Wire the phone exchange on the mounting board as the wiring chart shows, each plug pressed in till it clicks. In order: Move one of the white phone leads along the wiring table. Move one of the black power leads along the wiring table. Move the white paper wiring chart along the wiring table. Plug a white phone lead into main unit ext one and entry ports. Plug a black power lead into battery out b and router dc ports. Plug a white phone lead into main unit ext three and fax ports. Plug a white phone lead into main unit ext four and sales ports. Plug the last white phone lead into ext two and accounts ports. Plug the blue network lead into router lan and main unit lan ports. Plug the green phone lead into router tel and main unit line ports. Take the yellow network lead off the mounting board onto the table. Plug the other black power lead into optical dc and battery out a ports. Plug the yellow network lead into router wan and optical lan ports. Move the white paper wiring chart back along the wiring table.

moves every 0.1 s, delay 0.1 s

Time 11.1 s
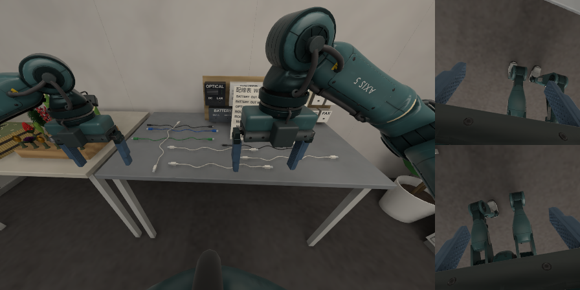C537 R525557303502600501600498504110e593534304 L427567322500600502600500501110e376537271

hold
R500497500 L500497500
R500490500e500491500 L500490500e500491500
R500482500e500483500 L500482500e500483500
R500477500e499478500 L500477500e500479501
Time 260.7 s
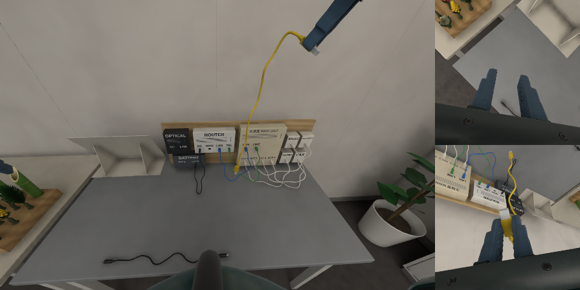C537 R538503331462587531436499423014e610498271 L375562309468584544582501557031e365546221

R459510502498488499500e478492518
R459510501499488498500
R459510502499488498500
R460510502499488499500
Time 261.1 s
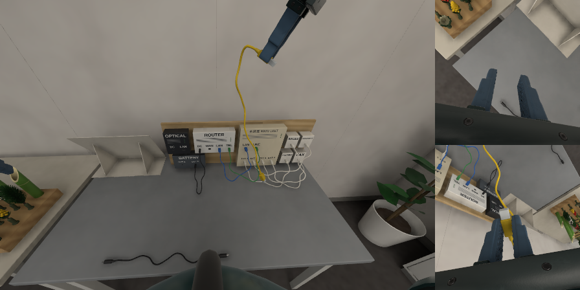C537 R520508331460589521451498413014e601494279 L375562309468584544582501557031e365546221

R460511502500488499500
R460512501500488498500
R459512501500488498500
R458511501500488498500e466498514
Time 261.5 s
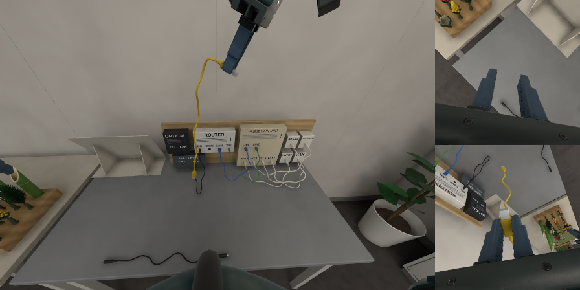C537 R502513332459590512468499405014e588493288 L375562309468584544582501557031e365546221

R459511502500488498500
R460511502500488498500 L500500500
R462511501500489498500
R462511501500489498500
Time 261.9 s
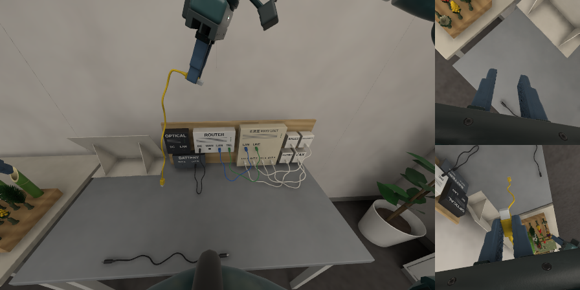C537 R484518332461592505486499401014e572493295 L375562309468584544582501557031e366546221

R463510501500489498500
R467509500500490498500
R474507500500493499500
R482505500500495500500
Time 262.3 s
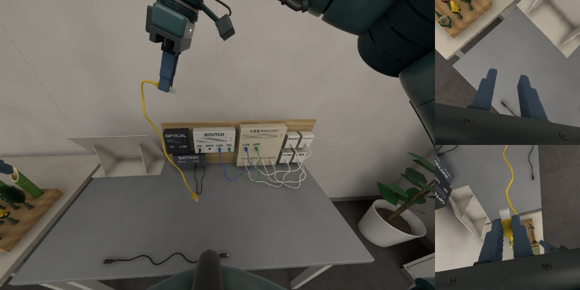C537 R469522332464593498501498400014e555496298 L375562309468584544582501557031e366546221

R491502500500497500500
hold
R500500500
hold
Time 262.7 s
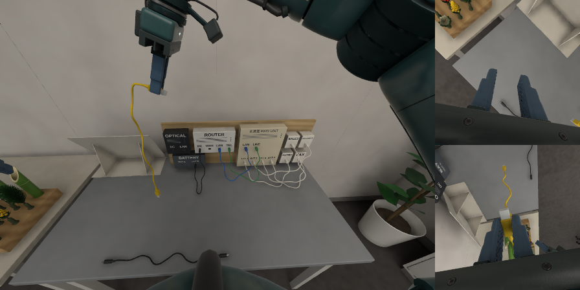C537 R465523332464593497505498400014e549497299 L375562309468584544582501557031e366546221

hold
hold
R500503500e500501498 L500503500e500505501
R500510500e500507498 L500510500e500511501
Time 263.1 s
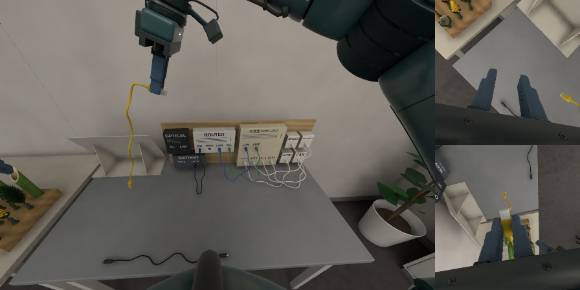C537 R465523332464593497505498400014e549497299 L375562309468584544582501557031e366546221

R500517500e500516500 L500517500e500518501
R500522500e502521501 L500523500e500521499
R500525500e503522502 L500526500e500521498
R500523500e502521501 L500523500e500520499
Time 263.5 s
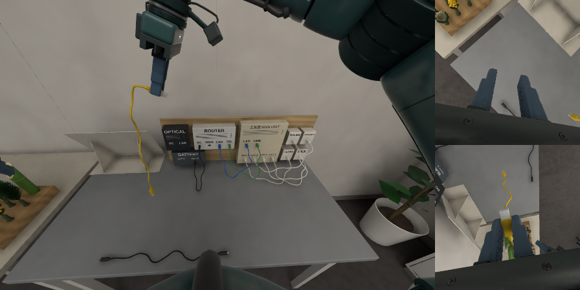C537 R465525332464593497505498400014e550496299 L375563309468584544582501557031e366546221

R500520500e500520500 L500520500e500519500
R501519500e500520499 L500519500e500519501
R500521500e500521500 L500520500e500521501
R500521501e500521500 L500521500e500521501
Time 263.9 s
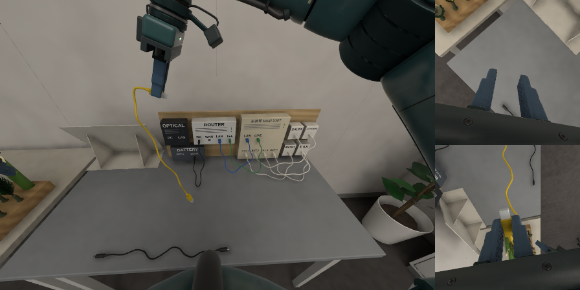C537 R465525332464593497505498400014e550496299 L375563309468584544582501557031e366545220

R500520500e500521500 L500521500e500521500
R500520500e500521500 L500520500e500521500
R500519500e500520500 L500519499e500520501
R500515500e498518499 L500515500e500519502
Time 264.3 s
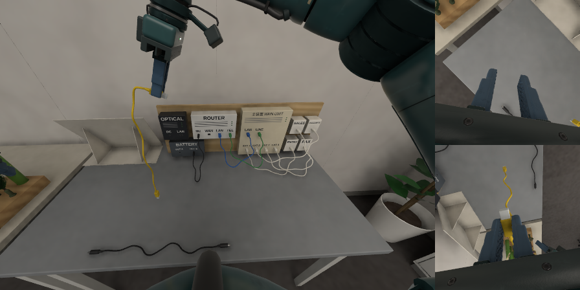C537 R465525332464593497505499400014e550496299 L374563309468584544582501557031e366546220

R500508500e497512498 L500508500e499513503
hold
hold
hold
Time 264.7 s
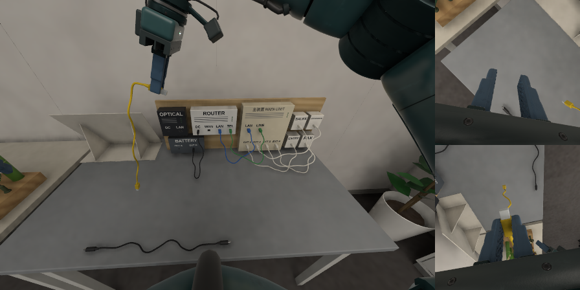C537 R465523333464593497505498400014e549497299 L375561309468584544582501557031e366546221

hold
hold
hold
hold
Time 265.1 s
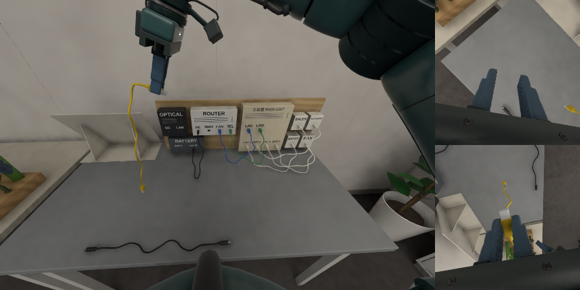C537 R465523333464593497505498400014e549497299 L374562309468584544582501557031e366546221

hold
hold
hold
hold
